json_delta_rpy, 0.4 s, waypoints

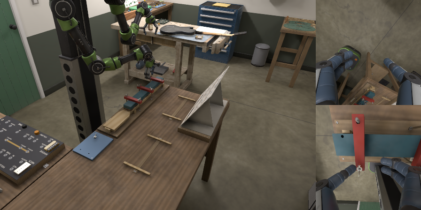R 348 239 982, 1 2 -100, 12 -99 -2, 54, tips 0 -35 136, 12 34 138, -12 36 140. L 79 700 1147, 0 0 -100, 87 50 0, 71, tips 0 45 145, 12 -43 146, -12 -44 146. Base. Camera 1129 -1088 1787, -39 72 -57, 88 48 2

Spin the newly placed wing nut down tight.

{"right": {"position": {"x": 3.3, "y": -7.2, "z": 0.5}, "rotation": {"roll": -1.6, "pitch": 0.7, "yaw": 8.7}, "grip": 0.63, "thumb": {"thumb_x": 0.0, "thumb_y": -12.4, "thumb_z": 9.1}, "index": {"index_x": 0.0, "index_y": 14.0, "index_z": 9.0}, "middle": {"middle_x": 0.0, "middle_y": 12.3, "middle_z": 7.1}}, "left": {"position": {"x": -0.1, "y": 0.4, "z": -0.2}, "rotation": {"roll": 0.1, "pitch": 0.0, "yaw": 0.0}, "thumb": {"thumb_x": 0.0, "thumb_y": 0.5, "thumb_z": -0.5}, "index": {"index_x": 0.0, "index_y": -0.3, "index_z": 0.0}, "middle": {"middle_x": 0.0, "middle_y": 0.4, "middle_z": 0.0}}, "base": {"forward": -0.1, "left": -0.3, "turn_left": 0.0}}
